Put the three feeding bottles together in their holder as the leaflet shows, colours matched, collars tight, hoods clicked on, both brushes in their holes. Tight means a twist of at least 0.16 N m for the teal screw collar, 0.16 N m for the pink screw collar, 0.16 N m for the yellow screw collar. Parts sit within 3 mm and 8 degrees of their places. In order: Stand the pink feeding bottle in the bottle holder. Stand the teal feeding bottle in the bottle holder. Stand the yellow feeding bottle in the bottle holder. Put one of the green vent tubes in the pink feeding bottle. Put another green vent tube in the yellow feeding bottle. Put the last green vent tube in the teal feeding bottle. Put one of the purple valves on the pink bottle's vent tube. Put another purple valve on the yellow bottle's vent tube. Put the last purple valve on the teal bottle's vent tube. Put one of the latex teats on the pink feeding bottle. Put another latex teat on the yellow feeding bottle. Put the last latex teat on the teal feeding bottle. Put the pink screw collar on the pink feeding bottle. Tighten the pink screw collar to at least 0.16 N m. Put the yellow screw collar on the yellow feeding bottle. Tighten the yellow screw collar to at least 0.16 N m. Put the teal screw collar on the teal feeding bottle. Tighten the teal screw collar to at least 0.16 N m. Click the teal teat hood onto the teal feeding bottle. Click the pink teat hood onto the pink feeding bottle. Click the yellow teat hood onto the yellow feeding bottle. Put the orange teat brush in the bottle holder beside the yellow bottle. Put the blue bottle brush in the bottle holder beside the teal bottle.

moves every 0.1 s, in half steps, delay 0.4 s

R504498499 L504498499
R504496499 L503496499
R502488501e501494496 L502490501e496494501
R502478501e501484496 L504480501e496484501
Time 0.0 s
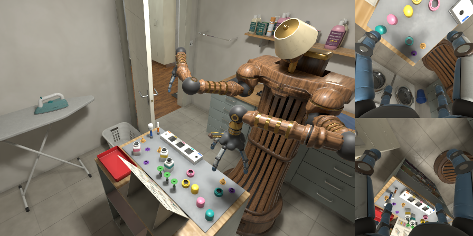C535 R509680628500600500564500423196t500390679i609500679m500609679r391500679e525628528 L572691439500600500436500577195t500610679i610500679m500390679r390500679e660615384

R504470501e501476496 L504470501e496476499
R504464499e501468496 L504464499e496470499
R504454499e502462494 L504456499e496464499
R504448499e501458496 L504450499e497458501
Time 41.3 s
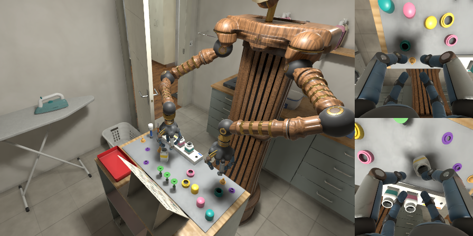C535 R490724501501600501473500596060t500461679i539500679m500540679r460500679e486650605 L563713443500600500400500504050t500535679i535500679m500465679r465500679e642595395

hold
hold
R502502501
R503518503
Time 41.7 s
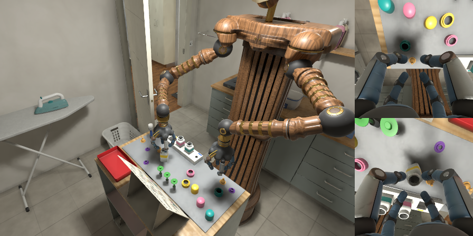C535 R482726499500600500473500596060t500461679i539500679m500540679r460500679e485649603 L563713443500600500400500505050t500535679i535500679m500465679r465500679e642595395

R502534505
R501536504
R501530504
R501516503
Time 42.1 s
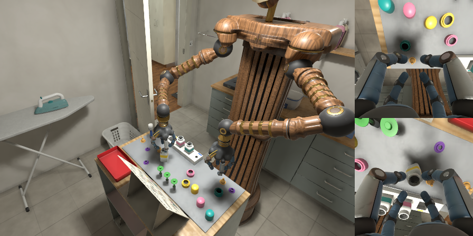C535 R483727499500600500473500596060t500461679i539500679m500540679r461500679e485649603 L563713443500600500400500504050t500535679i535500679m500465679r465500679e642595395

R504504501
hold
hold
hold
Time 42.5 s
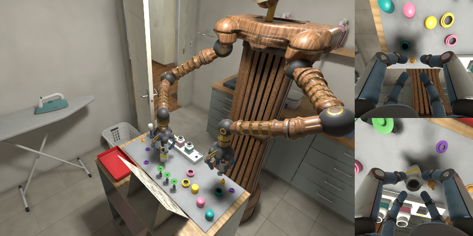C535 R482734500500600500473500596060t500461679i539500679m500540679r460500679e486651603 L563713443500600500400500504050t500535679i535500679m500465679r465500679e642595395

hold
Rt500505500i494500500m500495500r506500500
Rt500511500i489500500m500489500r511500500
Rt500511500i488500500m500488500r512500500
Ri493500500m500492500r507500500
Rt500503499i494500498m500494498r506500498
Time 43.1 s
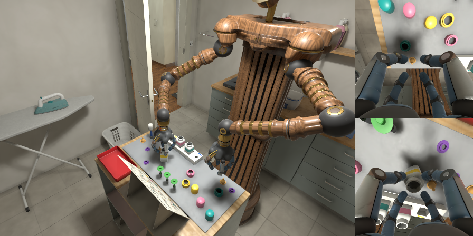C535 R483735500500600500473500596060t500461679i539500679m500540679r460500679e487652604 L563713443500600500400500505050t500535679i535500679m500465679r465500679e642595395

Rt500507496i488500494m500489494r512500494
Rt500511494i482500490m500484491r518500490
Ri483500492m500485493r517500492
R504486508500506500500i483501492
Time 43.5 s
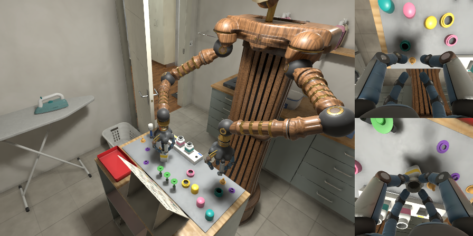C535 R483735500500600500473500596038t500471679i529500679m500529679r471500679e487652604 L563713443500600500400500504050t500535679i535500679m500465679r465500679e642595395

R506466519500520500500e505504515
R512452538499528502500m500486493e510508536
R521450561500530500500r516499492
R523458578500530500500
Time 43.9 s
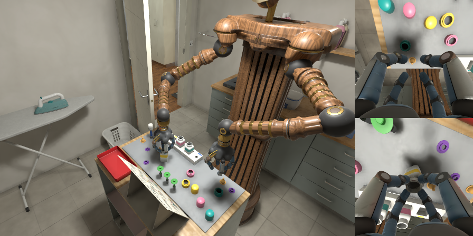C535 R483735500500600500473500596034t500473677i528499678m500527677r473501678e487652604 L563713443500600500400500505050t500535679i535500679m500465679r465500679e642595395

R524468585500530500500
R527480589501530498500
R527488591503530499500e543516575
R527492591503530499500e549516575
